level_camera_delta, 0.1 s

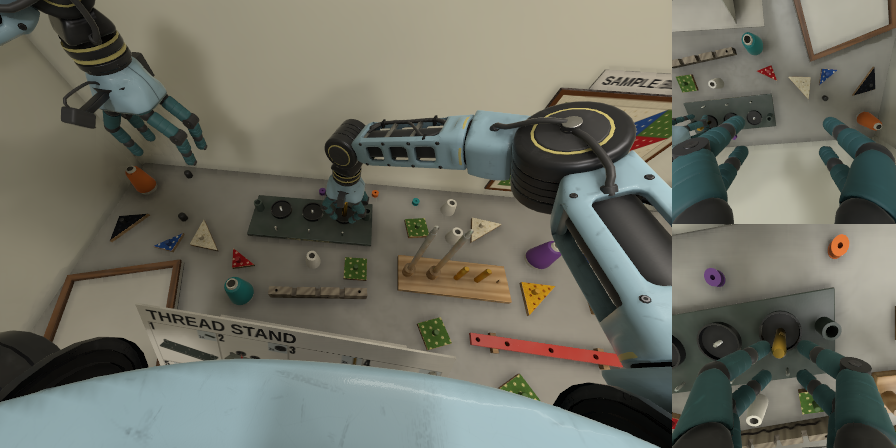R 23 555 370, 0 100 0, 97 0 -25, 27, tips 18 -21 131, 19 22 131, -19 22 131, -19 -22 131. L -281 309 338, 0 100 0, -98 0 21, 80, tips 18 48 131, 19 -48 131, -19 -49 131, -19 48 131. Base. Head 5 59. Camera 622, 0 86 51, 100 0 0

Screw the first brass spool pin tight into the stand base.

R496499503500500500501t500500500i500500500m500500500r500500500 L500500500500500500501t500500500i500500500m500500500r500500500 B500500500
